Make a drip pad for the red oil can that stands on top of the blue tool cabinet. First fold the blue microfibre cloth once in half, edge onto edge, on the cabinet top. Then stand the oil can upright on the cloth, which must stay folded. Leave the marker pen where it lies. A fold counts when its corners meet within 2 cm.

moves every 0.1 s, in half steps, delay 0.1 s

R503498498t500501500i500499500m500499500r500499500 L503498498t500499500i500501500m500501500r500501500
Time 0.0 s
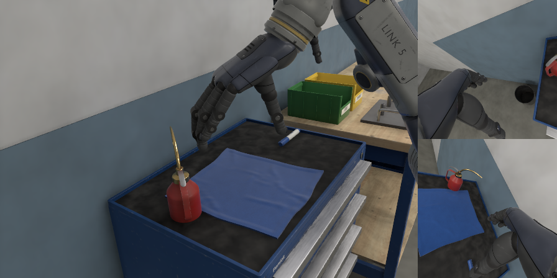C525 R556552486500600500401500487096t515488623i521606624m504606625r487607622l472604602e617567502 L508549364500600500599500513096t515512623i521394624m504394625r487393622l472396602e577559349

R494500489t500509501i500491501m500491500r500491500l500493504e501494502 L506508505500504500500t500491501i500509501m500509500r500509500l500507504
R482506479501498502500t500512501i500487501m500488500r500488500l500491505e501492502 L511522514500510500500t500488501i500513501m500512500r500512500l500509505
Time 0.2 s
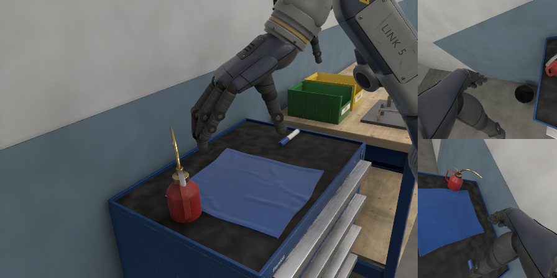C525 R556552486500600500401500487096t515489623i521604625m504606625r487606622l472604602e617567502 L508549364500600500599500513096t515511623i521396625m504395625r487394622l472396602e577559349

R464510465503498500500t500515501i500486501m500488500r500488500l501491504e504480505 L518542527500520500500t500485501i500514501m500512500r500512500l501509504
R448516451503496500500t500508500i500495500m500489500r500489500l501491504e502464506 L523558540500528500500t500487500i500512500m500512500r500512500l501510504
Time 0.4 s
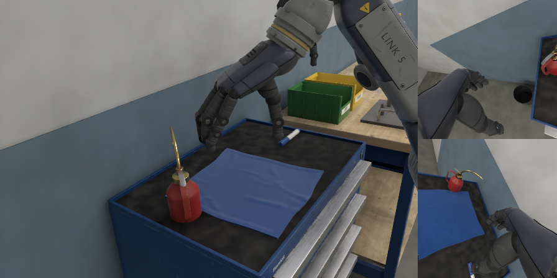C525 R553553483500600500401500486082t515498624i521594625m504596625r487596622l472597606e618566502 L509552367500600500600500508082t515502624i521406625m504404625r487403622l472403606e577562349

R437520442504496502500t500510501i500495500m500497500r500494500l500495502e503454508 L527570550500532500500t500488500i500511500m500512500r500512500l500508502
R430522437504496502500t500503500m500497500l500496502e480460500 L531576554500534500500t500487500i500511500m500512500r500512500l500513502
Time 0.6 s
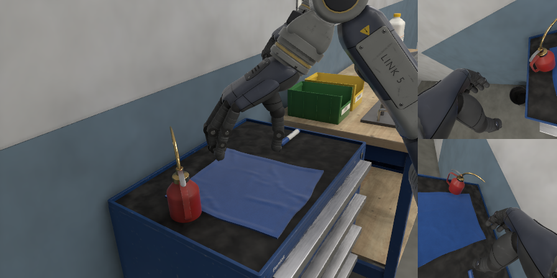C525 R546555478500600502401500484071t515504624i521590626m504590625r488590622l473592608e618562503 L512559372500600499600500496067t515494624i521413626m504411625r488411622l473408608e579568350

R429522436504494502500t500508500i500497500m500498500r500498500e452478489 L531578554502536499500t500488500i500512500m500512500r500512500l500513500
R428522434502494503500t501518498i500492500m500494499e436492481 L530576553502536499500t500490500i500512500m500512500r500512500l500511500
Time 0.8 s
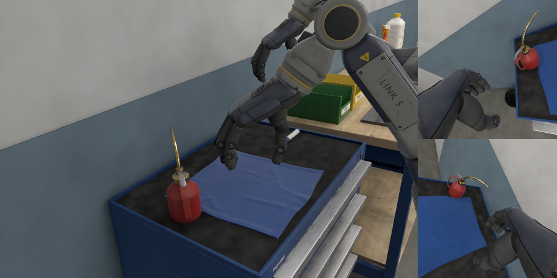C525 R538558471500600504401501483066t515508625i521588626m504590625r488589622l472590609e616557503 L515568378500600499599500483052t515486625i521420626m504419625r488418622l472417610e581576351

R427524432502496503500t500503500i500497500m500498500r500499500e432496476 L528576551501534502500t500491500i500513500m500512500r500512500l500511500
R428522434504496502500t500493500i500501500e431490472 L532578553500532500500t500491500i500506500m500511500r500511500l500510500
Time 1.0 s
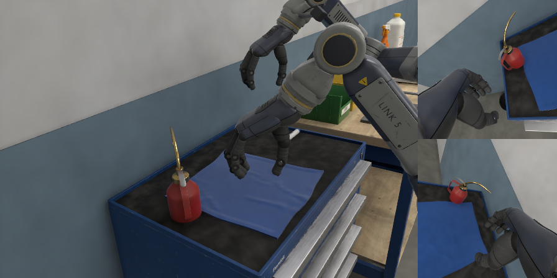C525 R528561462499600505402500480051t516519624i521583626m504586625r488587622l473588610e606556500 L519579386500600500594500467035t515479624i521430626m504428625r488428622l472426609e587586352

R431520434504496502500e429496466 L534578555502530499500t500492500i500506500m500505500r500505500l500505500
R431522434504494502500e426506458 L535580554502528499500t500497500m500504500r500504500l500503500
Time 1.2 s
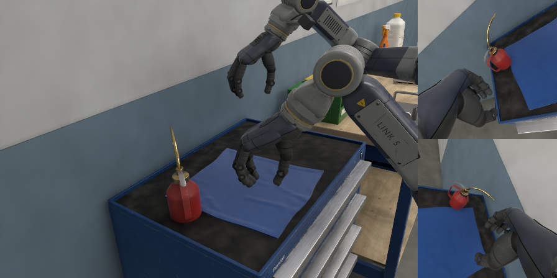C525 R521563457499600506402501479060t515511625i521585626m504587625r488587622l473588610e602555498 L521585390500600499591500459026t515474625i521433626m504433625r488433622l472431609e588589352

R428522434504494502500e432508456 L534580552500528500500m500501500
R428522434504496505500e434498452 L533578550500530500500t500495499i500504499m500503500
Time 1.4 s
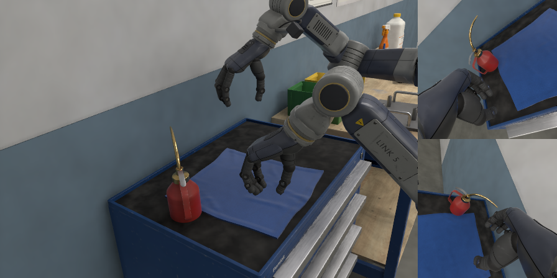C525 R511566449499600508403501476064t515507624i521586626m504587625r488587622l473588610e590555491 L525596398500600499585500447022t515472625i521436626m504435625r488435622l472432609e595597352

R431522434505496504500e442494453 L526574541501524502500t500498500i500500499m500501500l500501500
R429522436504494502500 L514568529501514502500t500499500i500499500
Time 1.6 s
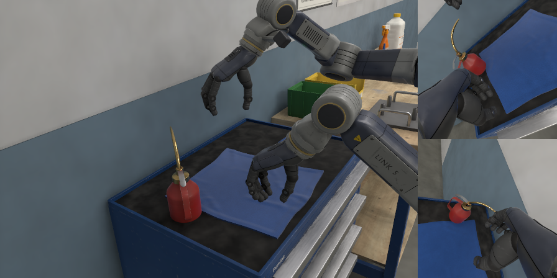C525 R505568443498600509403500476064t515507624i521586626m504587625r488587622l473588610e587555489 L528603402500600499580500440019t515470624i521438625m504436625r488435622l472433609e596599352

R428520434504494502500 L505556516
R429522436504496502500 L500546507502502499500
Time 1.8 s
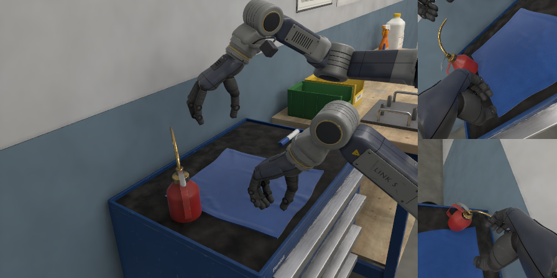C525 R495571435498599511404501473065t515507624i521586626m504587625r488587622l473588610e577553480 L529611405500600500578500437020t515470624i521436625m504436625r488435622l472433609e600604351

R433520438504496502500 L500528503
R440520443502496503500
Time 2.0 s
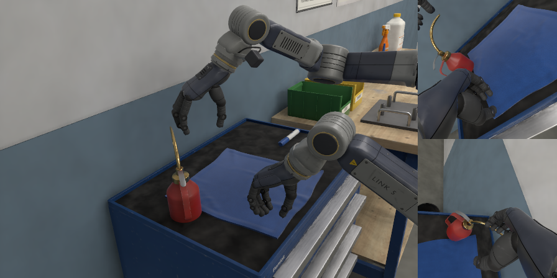C525 R487574428498599512404501471065t515507624i521586626m504587625r488587622l473588610e572553472 L528615406500600500577500436020t515470624i521436626m504436625r488435622l472433609e601605351

R452516456502496503500e470492450
R467510470
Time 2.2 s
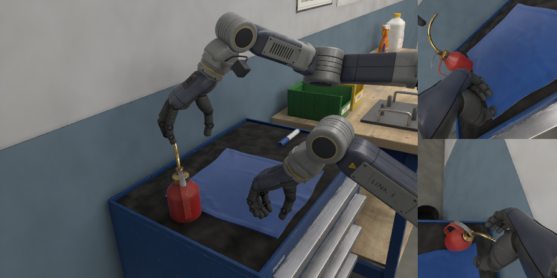C525 R482576424497599512405501470065t515507624i521586626m504587625r488587622l473588610e569553469 L528615406500600500577500437020t515470624i521436626m504436625r488435622l472433609e601605351

R481502482
hold
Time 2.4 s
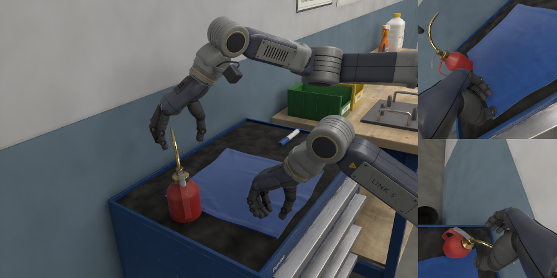C525 R479577421497599513405501470065t515507624i521586626m504587625r488587622l473588610e567551465 L528615406500600500577500437020t515470624i521436626m504436625r488435622l472433609e602605351

R503498498501500502500
R504498499
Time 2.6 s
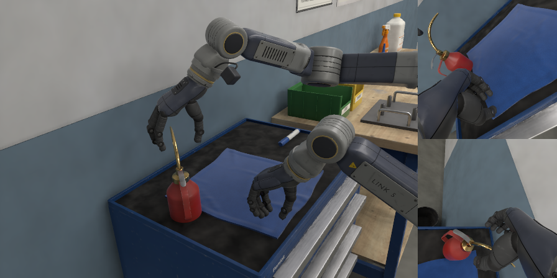C525 R478577421496599513405500470065t515507624i521586626m504587625r488587622l473588610e566551463 L528615406500600500577500437020t515470624i521436626m504436625r488435622l472433609e602605351

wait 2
L502498496
R505496496
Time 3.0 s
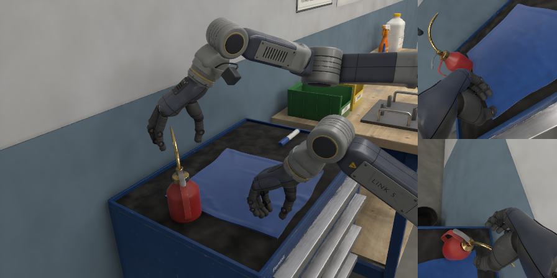C525 R478577421496599513405500470065t515507624i521586626m504587625r488587622l473588610e566551464 L528615406500600500577500437020t515470624i521436626m504436625r488435622l472433609e602605351

L505498496
hold
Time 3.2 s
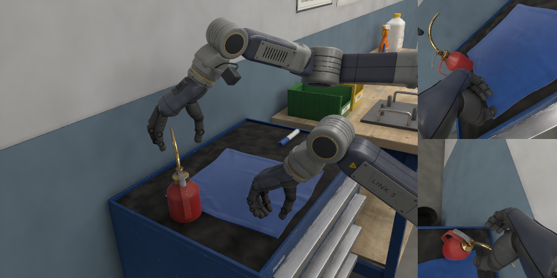C525 R479577421496599513405500470065t515507624i521586626m504587625r488587622l473588610e566551464 L528615406500600500577500437020t515470624i521436626m504436625r488435622l472433609e602605351

L503498498
hold
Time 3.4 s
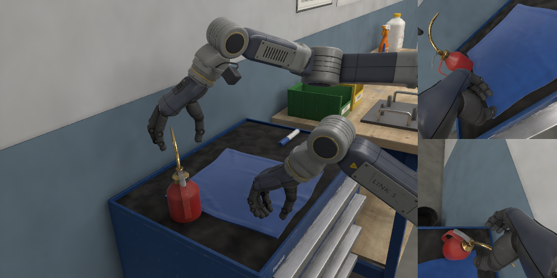C525 R479576421496599513405500470065t515507624i521586626m504587625r488587622l473588610e567551464 L528615405500600500577500437020t515470624i521436626m504436625r488435622l472433609e602605351

L502500499
L502514496
L502526496
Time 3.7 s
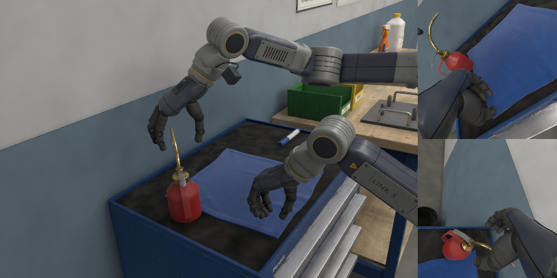C525 R479577421496599513405500470065t515507624i521586626m504587625r488587622l473588610e567551464 L528615405500600500577500437020t515470624i521436626m504436625r488435622l472433609e602605351

L502530496500502500500
L503528498
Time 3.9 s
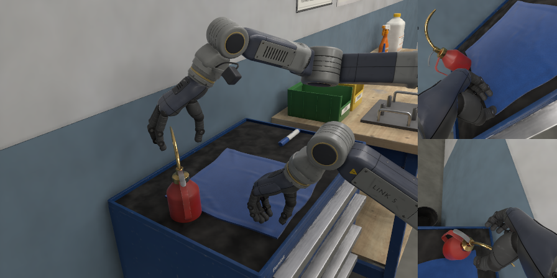C525 R479576421496599513405500470065t515507624i521586626m504587625r488587622l473588610e566551464 L528619405500600500577500436020t515470624i521436626m504436625r488435622l472433609e603606350

L503524498
L503518498
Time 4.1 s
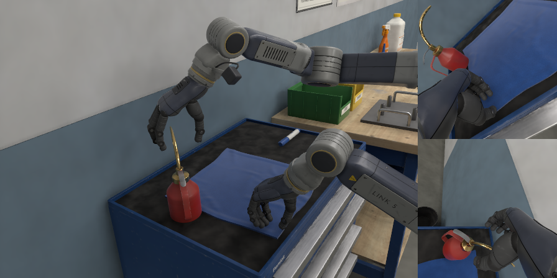C525 R479577421496599513405500470065t515507624i521586626m504587625r488587622l473588610e566551464 L528622405500600500577500436020t515470624i521436626m504436625r488435622l472433609e604607349

L503510498
hold
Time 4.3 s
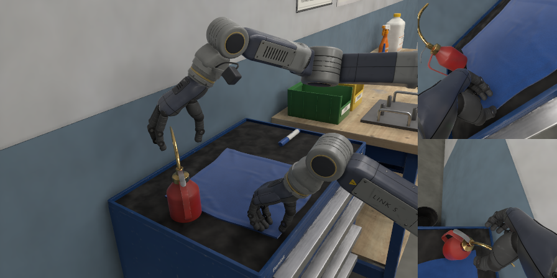C525 R479576421496599513405500470065t515507624i521586626m504587625r488587622l473588610e566551464 L528623405500600500577500436020t515470624i521436625m504436625r488435622l472433609e604608349

Lm500499500
hold
R503504498
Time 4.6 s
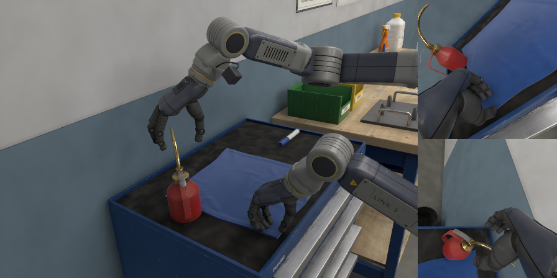C525 R479576421496599513405500470065t515507624i521586626m504587625r488587622l473588610e566551464 L528623405500600500577500436020t515470624i521436625m504436625r488435622l472433609e604608349

R502520499
R497540500
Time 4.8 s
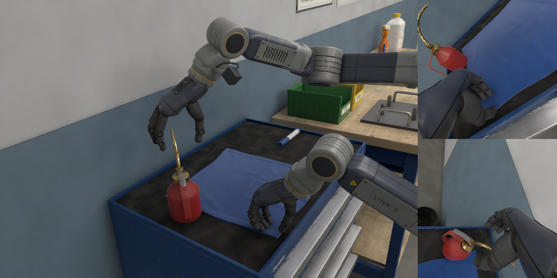C525 R479577421496599513405500470065t515507624i521586626m504587625r488587622l473588610e567552464 L528623405500600500577500436020t515470624i521436625m504436625r488435622l472433609e604608349

R494558499 Lt500501500
R494566499
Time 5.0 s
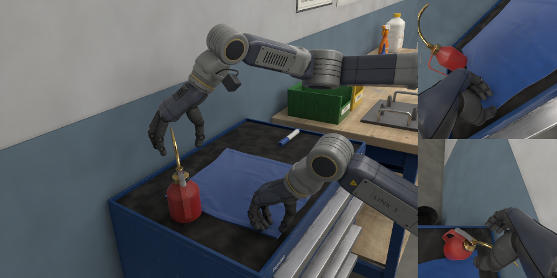C525 R478581421496599513405500470065t515507624i521586626m504587625r488587622l473588610e567554464 L528623405500600501577501436020t515470624i521436625m504436625r488435622l472433609e604608349

R499562498
R502552499e505524504
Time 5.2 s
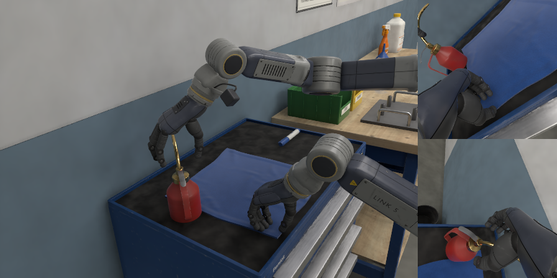C525 R477589421496599513405500470065t515507624i521586626m504587625r488587622l473588610e567558464 L528623405500600501577500436020t515471624i521436625m504436625r488435622l472433609e604608349

R502544499
R502534499 Lm499499501
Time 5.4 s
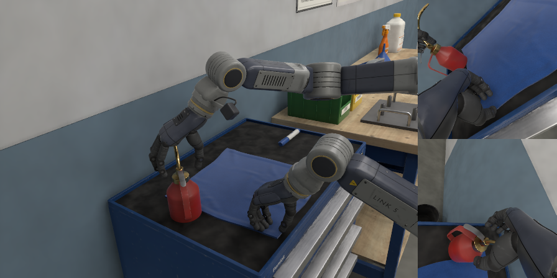C525 R477595421496599513405500470065t515507624i521586626m504587625r488587622l473588610e568561464 L528623405500600501577501436020t515471624i521436625m504436625r488435622l472433609e604608349

R503518498
hold
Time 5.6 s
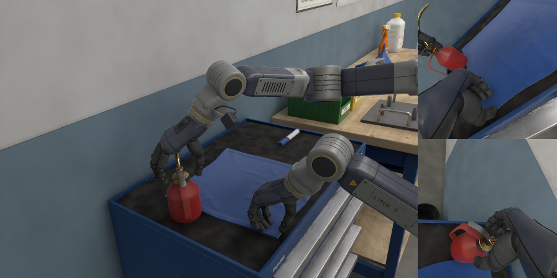C525 R477599421496599513405500470065t515507624i521586626m504587625r488587622l473588610e568563465 L528623405500600501577501436020t515471624i521436625m504436625r488435622l472433609e604608349

Lm500498501
hold
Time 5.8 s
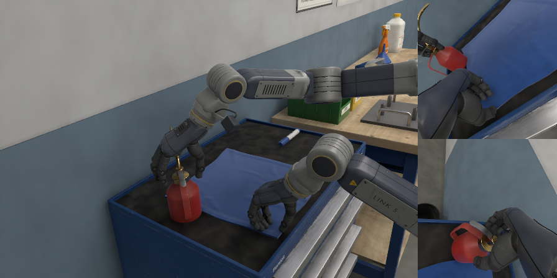C525 R477600421496599513405500470065t515507624i521586626m504587625r488587622l473588610e568564465 L528623405500600501577501436020t515471624i521436625m504436625r488435622l472433609e604608349

Rt500505500i500496500m500495500r500495500l500498500 Li500499500
Rt500512500i500489500m500488500r500488500l500491500
Rt500512500i500489500m500488500r500488500
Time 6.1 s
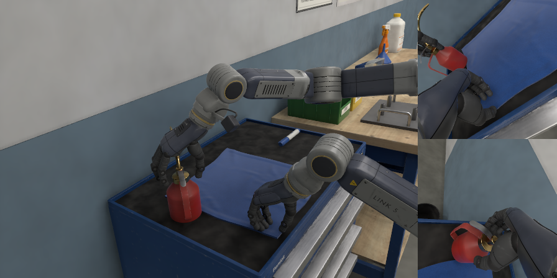C525 R477600421496599513405500470060t515510624i521584626m504584625r488585622l473585610e568564465 L528623405500600501577501436020t515471624i521436625m504436625r488435622l472433609e604608349

Rt500511500i500488500m500488500r500488500
Rt500510500i500487500m500488500r500488500l499494499
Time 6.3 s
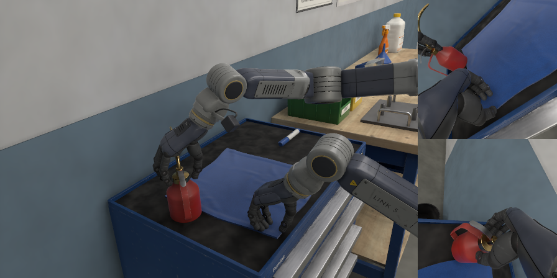C525 R477600421496599513405500470043t515518625i521576626m504575625r488576622l473579610e568564465 L528623405500600501577501436020t515471624i521436625m504436625r488435622l472433609e604608349

Rt500509500i500494500m500495500r500495500l500491499
Rt500498500i500494500m500501500r500494500l500490500 Lm501498501
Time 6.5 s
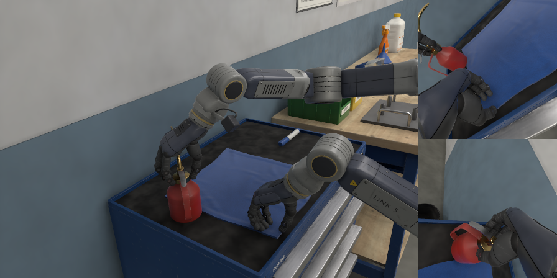C525 R477599421496599513405500470033t515521625i521569626m504571626r488568622l472573609e568564465 L528623405500600501577501436020t515471624i521436625m504436625r488435622l472433609e604608349

R503500500t501514497i500493498m500495498r500496500l500492500
Rt502526492i499486496m500490497
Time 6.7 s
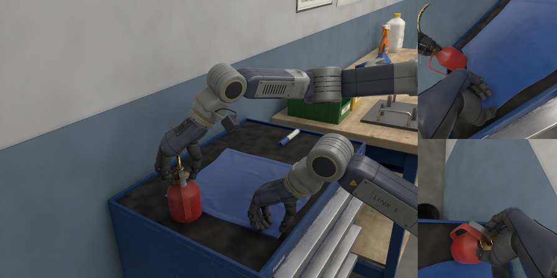C525 R477599421496599513405500470034t515521625i521568626m504572626r488566622l473569609e568564465 L528623405500600500577501436020t515471624i521436625m504436625r488435622l472433609e604608349

Rt502527492
Rt502526492i499485496m501489497r500497500l500497500
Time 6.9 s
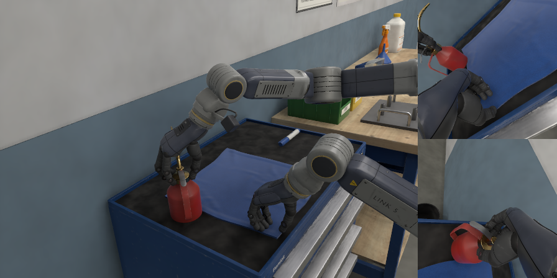C525 R477600421496599513405500470031t516524624i521568626m503571626r488564622l472566609e568564465 L528623405500600500577501436020t515471624i521436625m505436625r488435622l472433609e604608349

Rm501488496 Lt500500501m499498500
hold
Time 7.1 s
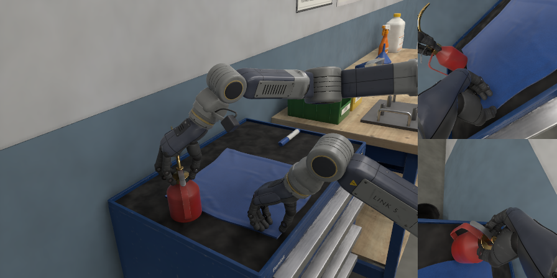C525 R477600421496599513405500470031t516524624i521568626m504571626r487563622l472564609e568564465 L528623405500600500577501436020t515471624i521436625m505436625r488435622l472433609e604608349

Rr500496499
Rt501524493i499486496m501489497 Lt500501500
R503496498t501523493r500498499
R503482498t501522494i499487496 Li501500500
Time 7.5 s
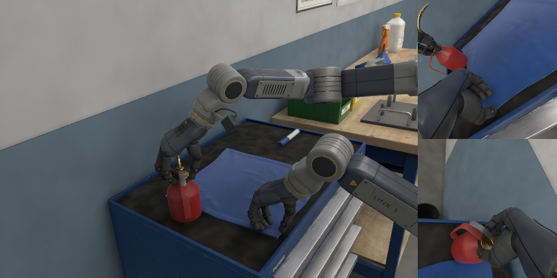C525 R477600421496599513405500470031t516524624i521567626m504571626r487562622l472563609e568564465 L528623405500600500577500436020t515470625i521436625m504435625r488435622l472433609e604608349

R503468498 Lm500499501
R502452496
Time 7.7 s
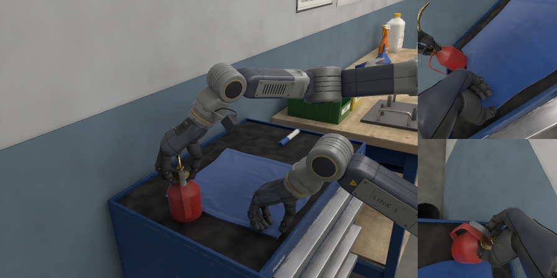C525 R477599421496599513405501470031t516524624i521567626m504571626r487561622l472563609e568563465 L528623405500600500577500436020t515471625i521436625m504435625r488435622l472433609e604608349

R503444498t501525492i499486496
R503442498t501527491i499485495m500488496r501499500 Li500499500
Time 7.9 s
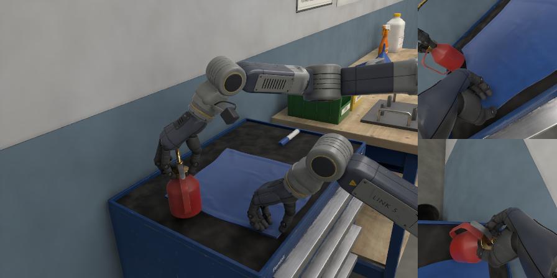C525 R477594421496599513405500470031t516523625i521567626m504571626r487561621l472563609e568561464 L528623405500600500577500436020t515471625i522436625m504436625r488435622l472433609e604608349

R503448498t501528491i499484495
R502456496t501527491e495470494
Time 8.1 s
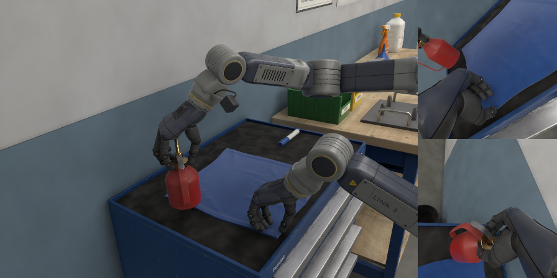C525 R477587421496599513405500470030t516524624i521567626m503571626r488561621l472563609e567557464 L528623405500600500577500436020t515471625i522436625m504436625r488435622l472433609e604608349

R503468498m501488496
R503480498 Lt500501499i499500501
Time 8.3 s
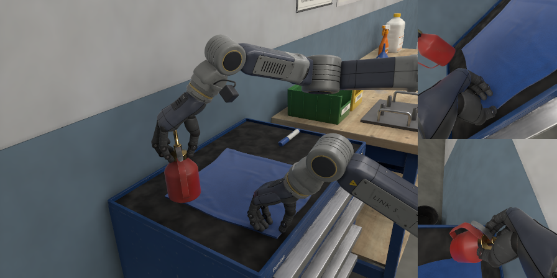C525 R477584421496599513405500470030t516524624i521567626m503571626r488561621l472563609e567555464 L528623405500600500577500436020t515471625i521436625m504436625r488435622l472433609e604608349

Rt501526492i500485496r500499500
hold
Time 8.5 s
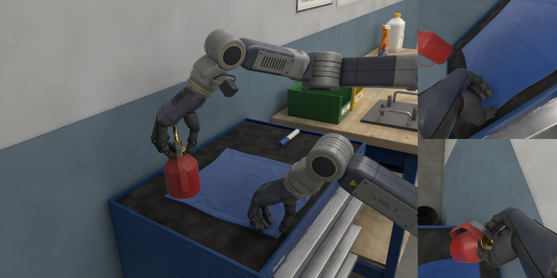C525 R477582421496599513405500470030t516524624i521567626m503571626r488561622l472563609e567554464 L528623405500600500577500436020t515471624i521436625m504435625r488435622l472433609e604608349

Li500499500
R505498504t500524493i498486496 Lt500500501
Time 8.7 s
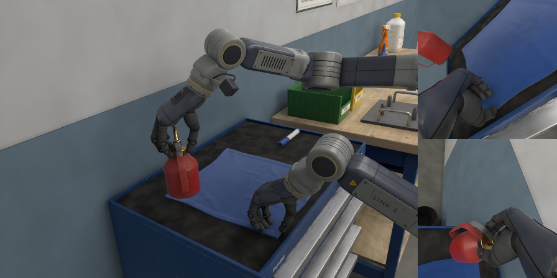C525 R477582421496599513405500470030t516524624i522567626m503571626r488561622l472563609e566554463 L528623405500600501577501436021t515471624i521436626m504435625r488435622l472433609e604608349

R513498518500502500500i498487496m501489496r500500499 Lt500499501
R523496538500506500500t500523493 Li500501500m500500501r500503500l500503500
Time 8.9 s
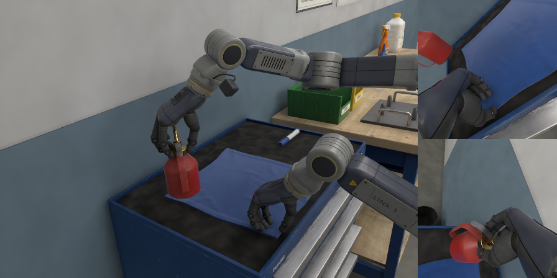C525 R477582421496599513405500470030t516524624i522567626m503571626r488561622l472563609e567554464 L528623405500600501577501436021t515471624i521436625m504435625r488435622l472433609e604608349

R534496559500510500500 Lt500495499i500505499m500502500r500507500l500507500
R542496576500514500500 Lm500503499r500507500l500507500
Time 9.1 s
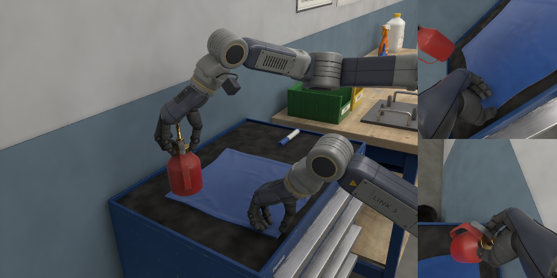C525 R479582425496599513404500472030t516524624i521567626m503571626r488561621l472563609e569555467 L528623405500600501577501436020t515471625i521436625m504436625r488436622l472434609e604608349

R546498585500514500500 Lr500505500l501505500
R550498587500514500500e550510560 Lt500500499m500501500
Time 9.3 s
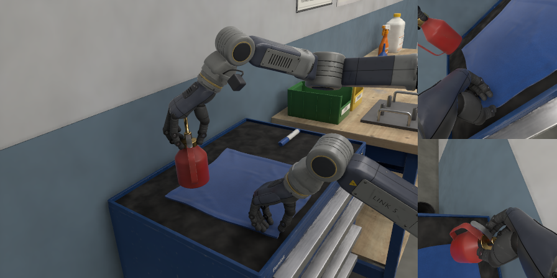C525 R484582434497599513403500477030t515524624i521567626m503571626r488561621l472563609e573557474 L528623405500600501577501436015t515468624i521439625m504437625r487441622l472439609e604608349

R551496589500516500500e553506558 Lt500501500
R551496589502516499500e553508550 Lt500502501i500500501
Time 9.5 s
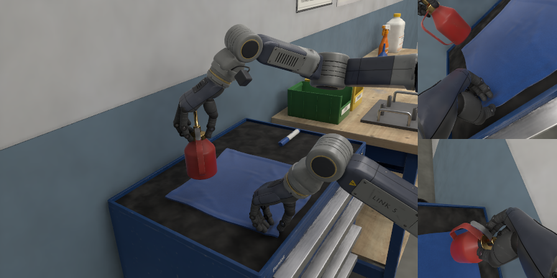C525 R490582446497599513401500483030t515524624i521567626m503571626r488561621l472563609e582559484 L528623405500600500577500436013t515467623i521440625m504438625r488443622l473441609e604608349

R550498590502516499500e554512545 Lt500502501
R549498588502516499500e553508540 Lr500501500l500501500
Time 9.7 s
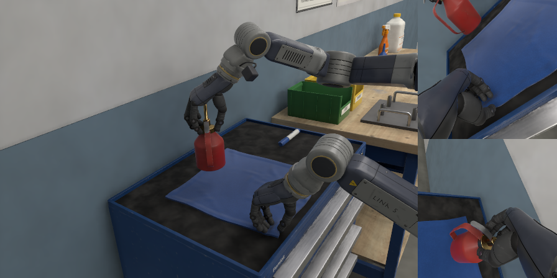C525 R494583454498599514401500488030t515524624i521567626m503571626r488561621l472563609e585559487 L528623405500600500577500436014t515468624i521440625m504439625r488443622l473441609e604608349

R550498590502514499500e556508538 Li500501500m500501500r500502500l500502500
R550496590500514500500e555508534
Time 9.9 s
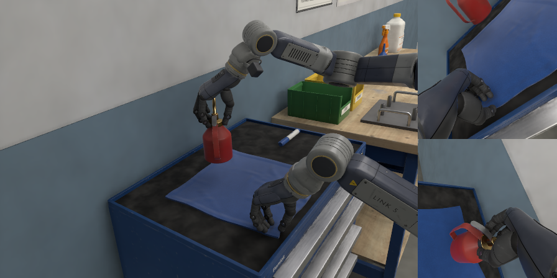C525 R499583464499599514400500494030t515524624i521567626m503571626r488561621l472563609e591561491 L528623405500600501577501436014t515469624i521440626m504438625r488444622l473441609e604608349

R550496590500516500500
R550496590500516500500m501488496r500501501
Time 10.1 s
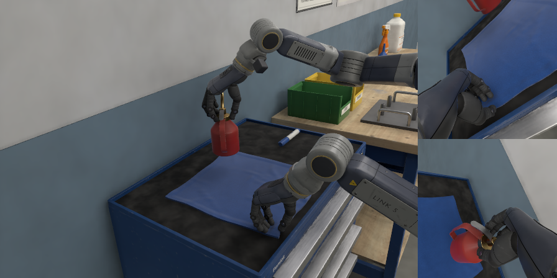C525 R505583474500599514400500499030t515524624i521567626m503571626r488561621l472563609e598562495 L528623405500600501577500436014t515469624i521441625m504439625r488445622l473443609e604608349

R549496588500514500500
R549498588502514499500e552506519
